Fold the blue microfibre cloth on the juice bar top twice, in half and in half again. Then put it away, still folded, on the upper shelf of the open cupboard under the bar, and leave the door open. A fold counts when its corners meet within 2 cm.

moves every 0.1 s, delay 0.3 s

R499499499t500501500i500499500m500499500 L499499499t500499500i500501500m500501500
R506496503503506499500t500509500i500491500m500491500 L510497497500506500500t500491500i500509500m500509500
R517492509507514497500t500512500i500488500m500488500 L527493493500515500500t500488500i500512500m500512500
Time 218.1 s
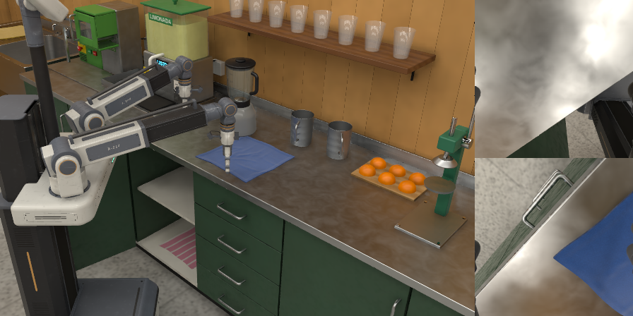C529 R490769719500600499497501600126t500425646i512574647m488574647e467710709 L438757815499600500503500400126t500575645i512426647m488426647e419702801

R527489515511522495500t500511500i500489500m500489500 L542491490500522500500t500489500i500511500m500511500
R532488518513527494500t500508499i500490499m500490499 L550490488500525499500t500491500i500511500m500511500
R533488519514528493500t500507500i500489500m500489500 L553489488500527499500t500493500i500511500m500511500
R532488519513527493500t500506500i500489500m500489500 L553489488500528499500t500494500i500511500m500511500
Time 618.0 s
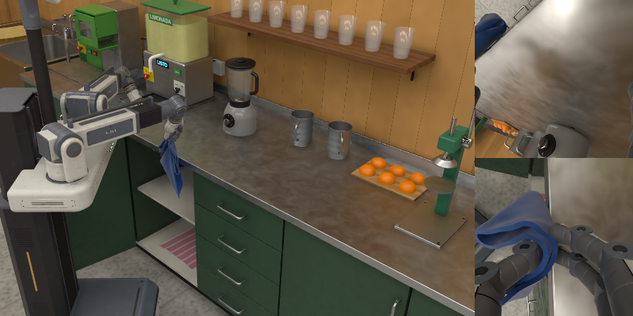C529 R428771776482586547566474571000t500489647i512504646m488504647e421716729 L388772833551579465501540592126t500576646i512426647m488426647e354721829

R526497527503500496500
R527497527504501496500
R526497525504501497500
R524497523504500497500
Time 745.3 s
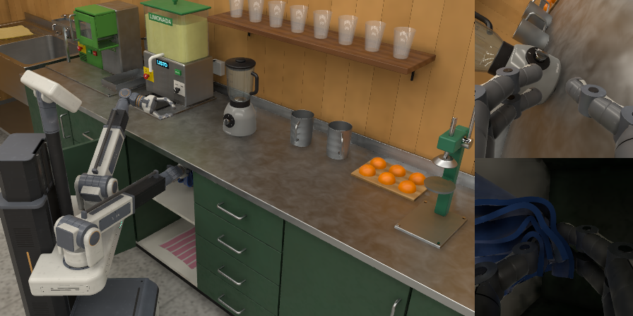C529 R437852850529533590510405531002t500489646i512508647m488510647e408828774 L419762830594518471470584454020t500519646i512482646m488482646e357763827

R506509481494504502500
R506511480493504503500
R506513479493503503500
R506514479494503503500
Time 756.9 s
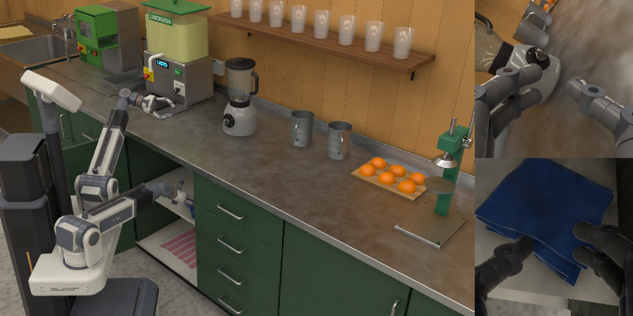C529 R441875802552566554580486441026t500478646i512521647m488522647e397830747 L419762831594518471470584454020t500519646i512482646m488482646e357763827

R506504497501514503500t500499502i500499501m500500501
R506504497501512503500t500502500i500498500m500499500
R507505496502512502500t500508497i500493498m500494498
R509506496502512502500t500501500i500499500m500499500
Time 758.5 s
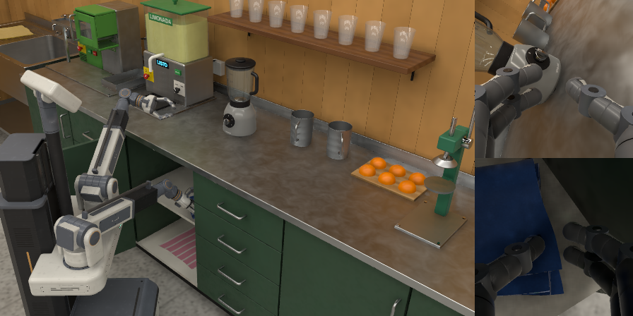C529 R452885797567571523533500406015t500483646i512516647m488516647e400836760 L419762831594518471470584454020t500519646i512482646m488482646e357763827

R497500498500500501500
R496502497
R496502497
R497503498
R499504499
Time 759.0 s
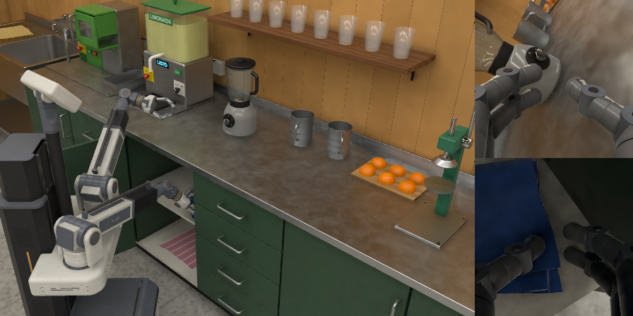C529 R451886796566571523533500406016t500483646i512516647m488516647e400836759 L419762831594518471470584454020t500519646i512482646m488482646e357763827

R500504499
R500502499
R500502499
R500502500
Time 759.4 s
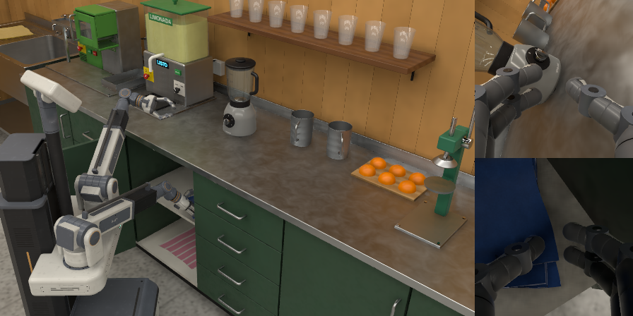C529 R451888795566571523533500406016t500483646i512516647m488516647e399838759 L419762831594518471470584454020t500519646i512482646m488482646e357763827

hold
hold
hold
R499500501t500502500i500498500m500498500
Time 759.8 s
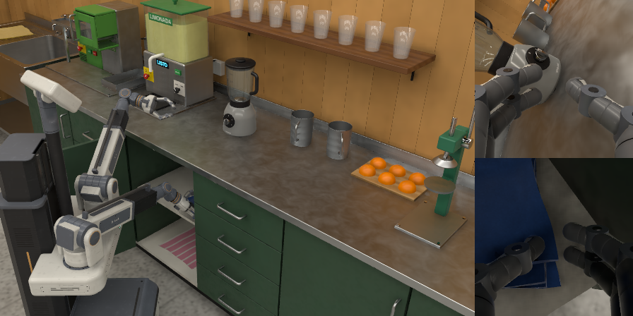C529 R451889795566571523533500406015t500483645i512516647m488516647e399839759 L419762831594518471470584454020t500519646i512482646m488482646e357763827

R498501503500501499500t500506498i500496499m500496499
Rt500503500i500497500m500497500
Rt500505499i500496499m500496499
Rt500511495i500491496m500490496
Rt500519491i500485494m500485494
Rt500514493i500489495m500488495
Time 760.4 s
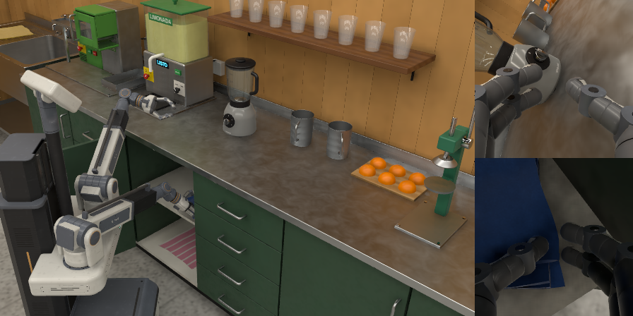C529 R450889796567571523532500405009t500487644i512513646m488513646e398840760 L419762831594518471470584454020t500519646i512482646m488482646e357763827

Rt500507498i500495499m500493498
Rt500502500i500499501m500495499
Rt500500501i500501502m500497500
Rt500498501i500502501m500499500
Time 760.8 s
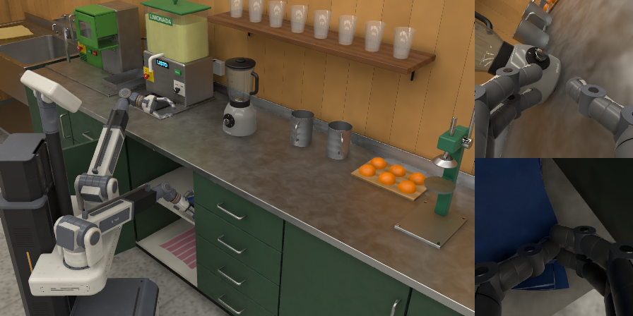C529 R450889796567571523532500405000t500496642i512505644m488507645e398840760 L419762831594518471470584454020t500519646i512482646m488482646e357763827

R500497500t500497502i500502501
R500494500500499500500i500502501m500500501
R500492499t500497501i500502501
R500492499t500498501i500502501m500501500
R500493499m500501500
R500494500t500499501
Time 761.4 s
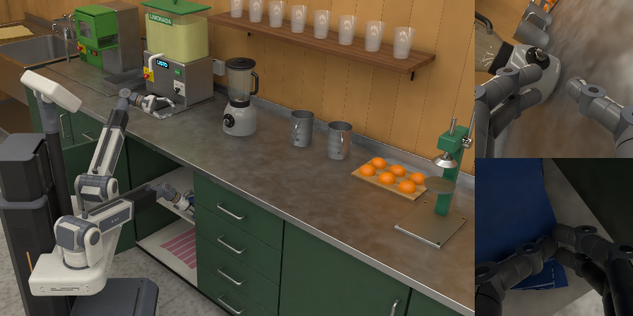C529 R450888796567571523533500406000t500494644i512507645m488508646e398839760 L419762831594518471470584454020t500519646i512482646m488482646e357763827

Rt500499501
hold
R499498499
hold
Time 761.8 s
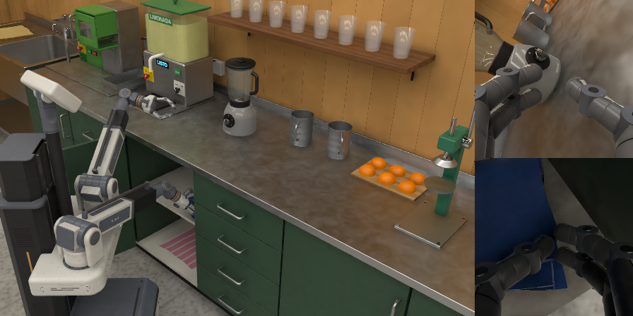C529 R450886796567571523533500406000t500492645i512508646m488508646e398837760 L419762831594518471470584454020t500519646i512482646m488482646e357763827

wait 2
R500499499501500501500t500504498i500497499m500497499
Rt500511495i500492497m500491497
Rt500518490i500486494m500486494
R500498500t500517490i500486493m500486493
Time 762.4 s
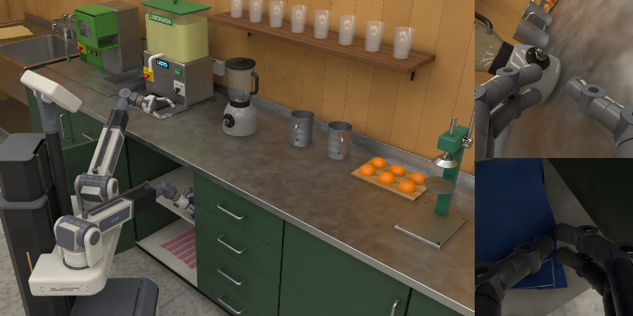C529 R450886796567571523533500406000t500491645i512508646m488508646e398837760 L419762831594518471470584454020t500519646i512482646m488482646e357763827

Rm500488494
hold
R500499499t500513493i500489495
hold
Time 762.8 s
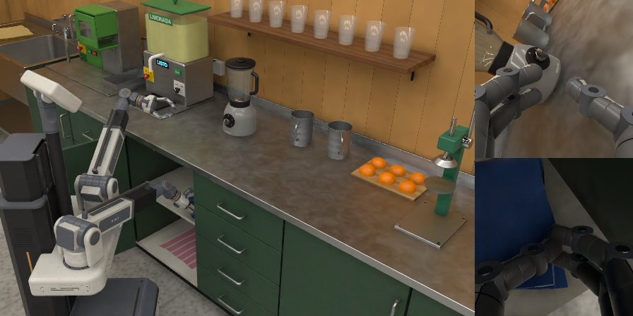C529 R450886796566571524533501406000t500499642i512503644m488502644e399836760 L419762831594518471470584454020t500519646i512482646m488482646e357763827

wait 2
R498499499t500513492i500488494
R495499499500501499500
R493498498
R493498498
R494499498
R495499499
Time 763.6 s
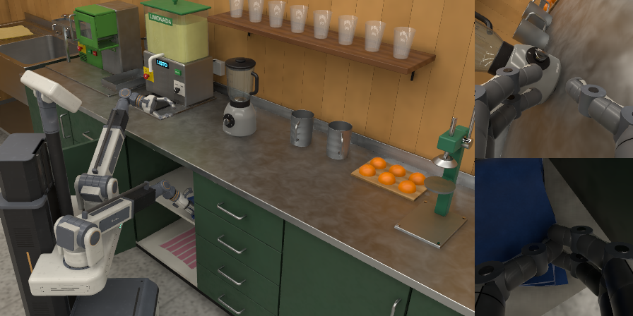C529 R449886796567571523532500405000t500499642i512503644m488502644e397837760 L419762831594518471470584454020t500519646i512482646m488482646e357763827

R497499499
hold
hold
hold
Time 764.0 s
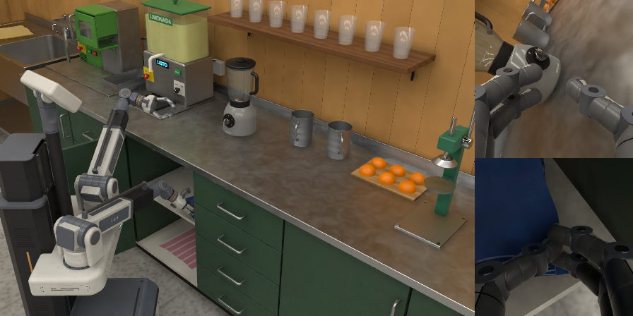C529 R447886796567570523532500405000t500499642i512503644m488502644e395837759 L419762831594518471470584454020t500519646i512482646m488482646e357763827

R498495501499499500500t500510494i500492496m500492496
R498492503t500495500i500505500m500505500
R498491502t500484503i500518502m500518502
R499493500t500478503i500523502m500524502
R500495500t500476503i500521502m500521502
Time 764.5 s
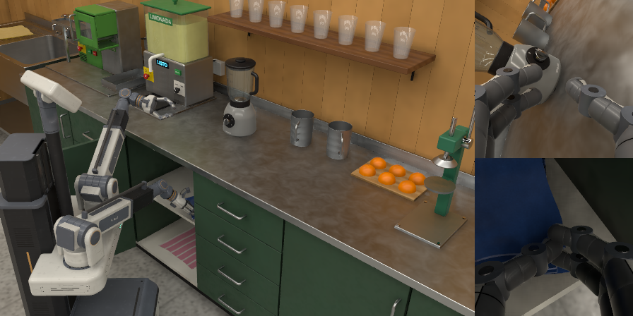C529 R446884796567571523533499406000t500498642i512504644m488503644e395835760 L419762831594518471470584454020t500519646i512482646m488482646e357763827

R500496500m500513501
Rt500492501
hold
hold
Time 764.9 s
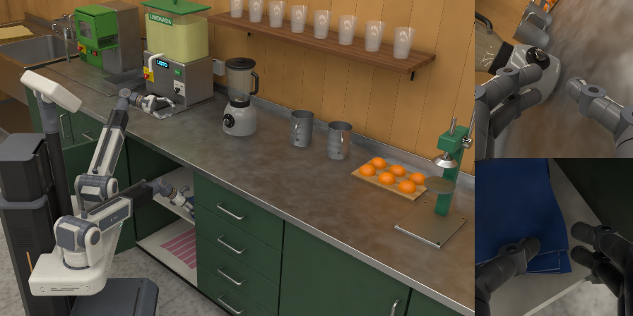C529 R446882797567571523533499406035t500474645i512526646m488526646e395834760 L419762831594518471470584454020t500519646i512482646m488482646e357763827

R501499502501498500500
R502499505501496500500
R504498509501494500500
R505498513500492500500
R505499515500490500500
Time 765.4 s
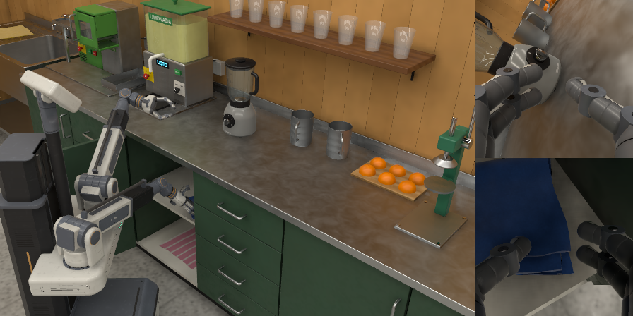C529 R446882797566571525535500406040t500471646i512528646m488528646e395834760 L419762831594518471470584454020t500519646i512482646m488482646e357763827

R505499515500490500500
R504498512501492500500
R503499509501495500500
R502501505
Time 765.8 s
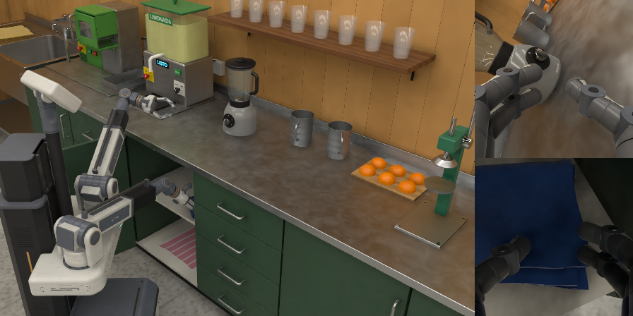C529 R448882804562571533547500412040t500471646i512528646m488528646e399834762 L419762831594518471470584454020t500519646i512482646m488482646e357763827

R501504502500499500500
R500506501
R500508500
R500507500
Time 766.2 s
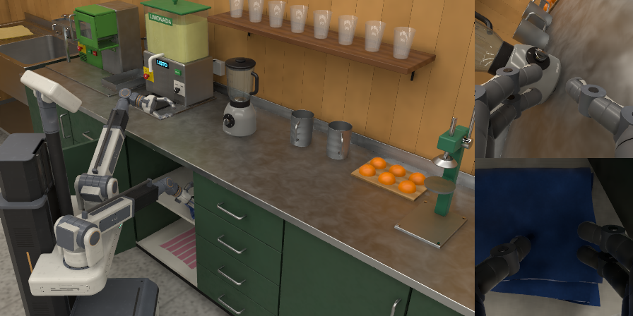C529 R449883807561571536551500414040t500471646i512528646m488528646e401834763 L419762831594518471470584454020t500519646i512482646m488482646e357763827

R500505500
R500502500
hold
R500499500500499500500
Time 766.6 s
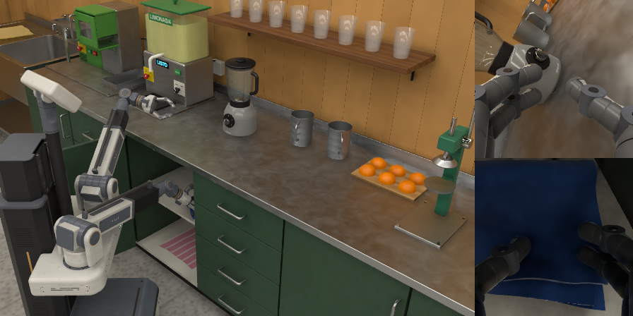C529 R449887808561571537552500414040t500471646i512528646m488528646e401838763 L419762831594518471470584454020t500519646i512482646m488482646e357763827

R500499500500498500500
R500499501500496500500
R501498502500495500500
R501498502500493500500
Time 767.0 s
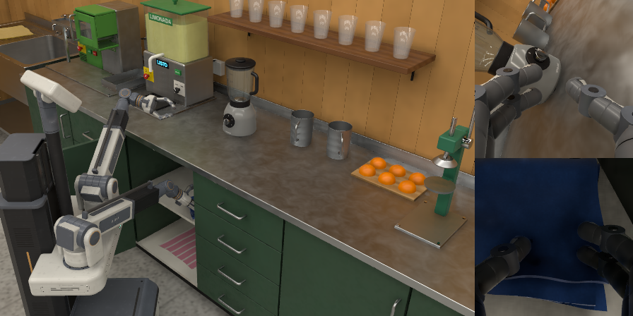C529 R449887808560571537553500415040t500471646i512528646m488528646e401838763 L419762831594518471470584454020t500519646i512482646m488482646e357763827

R501499502501492500500
R501499503501490500500
R501499504500490500500
R501498504500489500500
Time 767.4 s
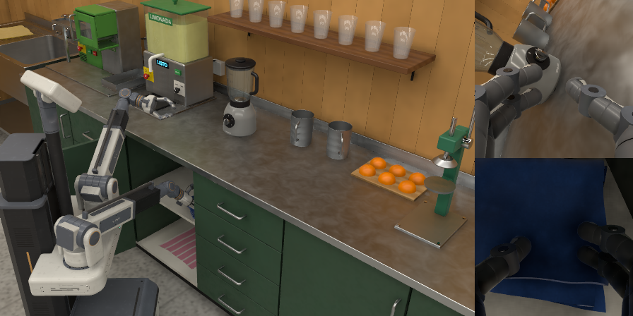C529 R450887809557571542559500420040t500471646i512528646m488528646e403838762 L419762831594518471470584454020t500519646i512482646m488482646e357763827

R501498504501489500500
R501498504501489500500
R500499504500489500500
R500499503500490500500
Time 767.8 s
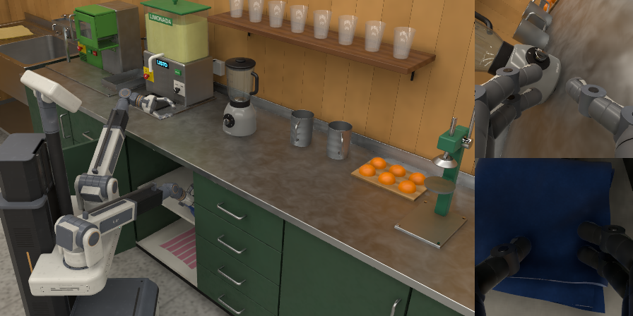C529 R450887811549571551572500431040t500471646i512528646m488528646e407838758 L419762831594518471470584454020t500519646i512482646m488482646e357763827

R501499503500491500500
R501499503500492500500
R501498502501494500500m500500501
R500498501501496500500
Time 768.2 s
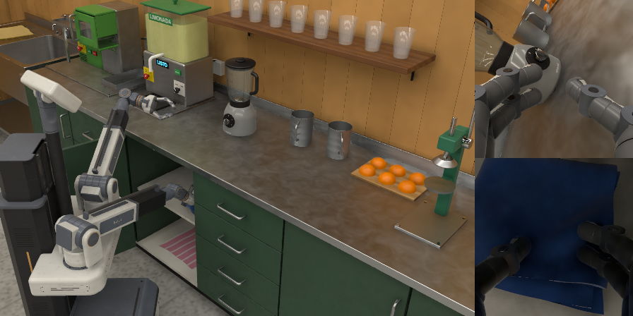C529 R450887813541571558582500442040t500471646i512528646m488528646e412838757 L419762831594518471470584454020t500519646i512482646m488482646e357763827

R500499501500497500500
hold
hold
hold
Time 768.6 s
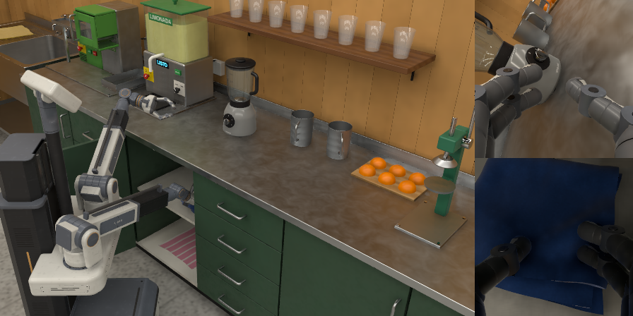C529 R450887814537571561585500448040t500471646i512528646m488528647e414838756 L419762831594518471470584454020t500519646i512482646m488482646e357763827

R499494499m500500499
R499490499
R499488499500501501500
R500489499
